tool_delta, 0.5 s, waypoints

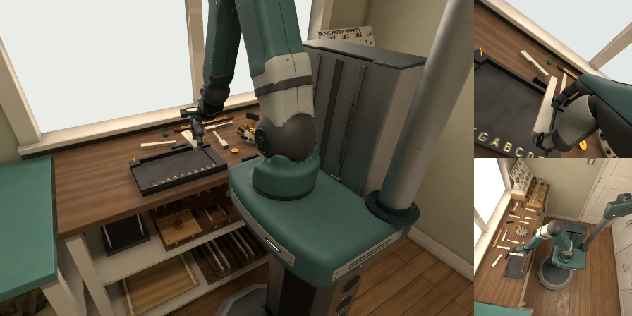R -135 455 820, -10 99 -5, -36 1 93, 32, tips 15 14 124, 15 77 125, 6 45 63. Base. Camera 574, 0 54 84, 100 0 0

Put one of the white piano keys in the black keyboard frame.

R500500500500500500485t501512498i501487498m500500500 B565500502
